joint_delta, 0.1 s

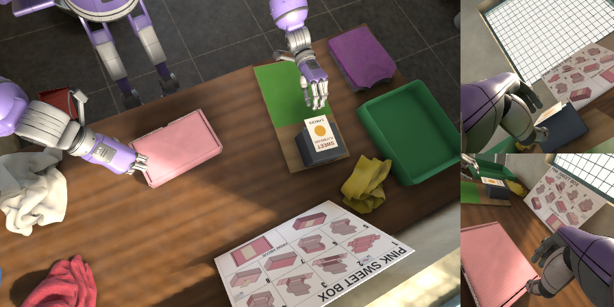R joints 142 49 -114 97 103 -42 16, 577 -133 178, -9 15 -98, 85 53 0, 30, tips 15 24 124, 24 69 125, 6 69 125, -10 41 66. L joints 79 73 -72 78 65 23 16, 644 430 105, 76 -16 -63, -62 12 -78, 35, tips 15 -22 124, 23 -72 125, 6 -72 125, -10 -40 66. Torso joints 375. Base. Camera 823 -44 843, -20 20 -96, 47 88 8

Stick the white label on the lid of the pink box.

R500500500500500500500501t500500500i500500500m500500500r500500500 L505445503434485528505501t500500500i500500500m500500500r500500500 B500500500
